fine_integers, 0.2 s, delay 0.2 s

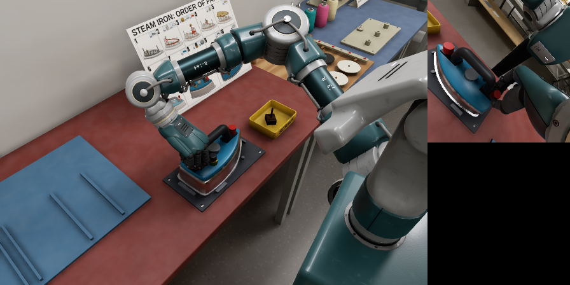R 435 -88 105, 1 0 -100, -99 -15 -1, 13, tips 15 28 124, 25 54 126, 6 56 126, -10 40 66, -22 39 60. Base. Camera 113 308 707, 38 -57 -72, -83 -56 0
43548,-8796,10536,-23761,20467,-57,1252,1521,2792,12446,2453,5449,12619,585,5638,12597,-990,4017,6611,-2158,3916,5989,0,0,0

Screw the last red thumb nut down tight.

43768,-8821,10447,-20774,23523,-65,0,1615,4175,12130,2213,4865,12359,577,5017,12241,-992,4018,6309,-2049,3916,5689,15,-6,-2
